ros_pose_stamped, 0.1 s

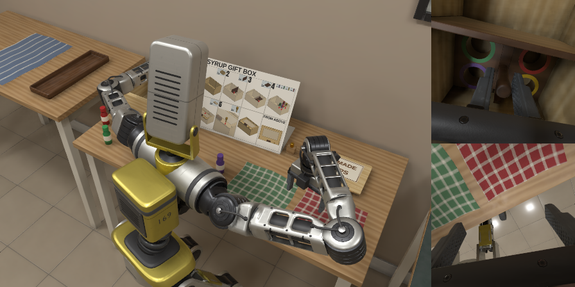R 320 -278 191, 0 0 -100, 0 -100 0, 110. L 422 519 71, 0 0 -100, 96 28 0, 25. Base. Camera -434 -689 1150, 50 54 -67, 73 -68 0
right_pose: {position: {x: 0.3198, y: -0.2781, z: 0.1907}, orientation: {x: 1.000, y: -0.001, z: 0.001, w: 0.001}}
right_gripper: {position: 0.1100}
left_pose: {position: {x: 0.4218, y: 0.5193, z: 0.0709}, orientation: {x: 0.599, y: 0.801, z: 0.000, w: 0.001}}
left_gripper: {position: 0.0254}
base: {forward: 0.0000, left: 0.0000, turn_left: 0.000}

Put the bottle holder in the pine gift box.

right_pose: {position: {x: 0.3199, y: -0.2777, z: 0.1910}, orientation: {x: 1.000, y: -0.001, z: 0.001, w: 0.001}}
left_pose: {position: {x: 0.4219, y: 0.5186, z: 0.0695}, orientation: {x: 0.599, y: 0.801, z: -0.001, w: 0.000}}
left_gripper: {position: 0.0341}
